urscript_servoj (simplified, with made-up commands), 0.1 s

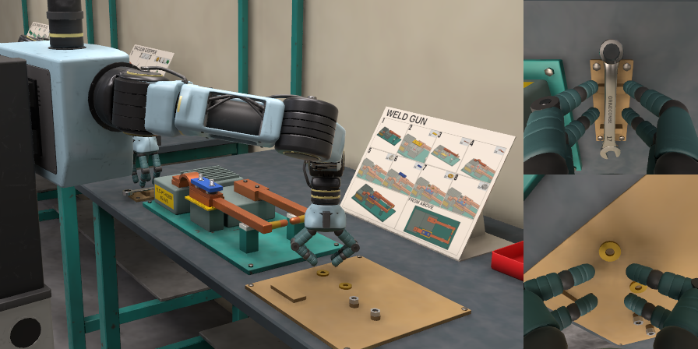R joints 83 55 -108 97 -98 77 -94, 444 -296 20, -11 -13 -99, 75 -66 0, 28, tips 19 -22 109, 19 22 109, -19 22 109, -19 -22 109. L joints 98 72 -122 93 -89 65 103, 449 426 40, 0 0 -100, 11 99 0, 27, tips 19 22 131, 19 -22 131, -19 -22 131, -19 22 131. Torso joints 765. Base. Camera -527 -1288 611, 61 75 -27, 78 -63 1
right: servoj([1.4469, 0.9517, -1.8836, 1.6923, -1.7144, 1.3399, -1.6415])
right: rq_move(191)
right: set_thumb([0.019, -0.022, 0.109])
right: set_index([0.019, 0.022, 0.109])
right: set_middle([-0.019, 0.022, 0.109])
right: set_ring([-0.019, -0.022, 0.109])
left: servoj([1.7056, 1.2636, -2.1350, 1.6159, -1.5455, 1.1339, 1.7948])
left: rq_move(193)
left: set_thumb([0.019, 0.022, 0.131])
left: set_index([0.019, -0.022, 0.131])
left: set_middle([-0.019, -0.022, 0.131])
left: set_ring([-0.019, 0.022, 0.131])
set_torso([0.765])
set_base([0.000, 0.000, 0.0000])

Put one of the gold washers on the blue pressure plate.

right: servoj([1.4179, 0.9314, -1.8907, 1.6634, -1.7273, 1.3099, -1.6414])
right: rq_move(190)
right: set_thumb([0.019, -0.023, 0.109])
right: set_index([0.019, 0.023, 0.109])
right: set_middle([-0.019, 0.023, 0.109])
right: set_ring([-0.019, -0.023, 0.109])
left: rq_move(192)
left: set_ring([-0.019, 0.022, 0.132])
set_base([0.000, 0.000, -0.0002])
